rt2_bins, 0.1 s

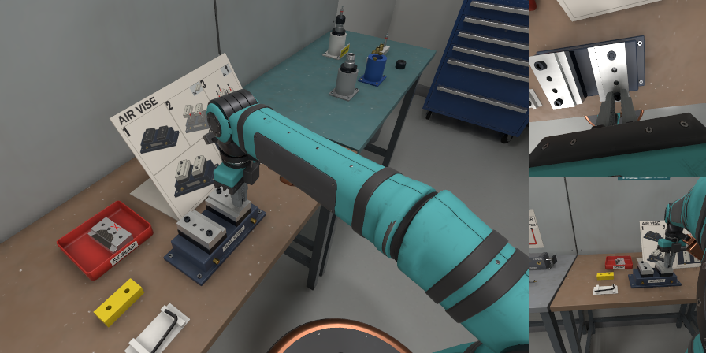R 394 -212 969, 1 0 -100, -17 -99 0, 12. Camera 165 256 1525, 25 -69 -68, -94 -34 0

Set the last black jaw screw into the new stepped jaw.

0 128 128 128 128 128 128 254
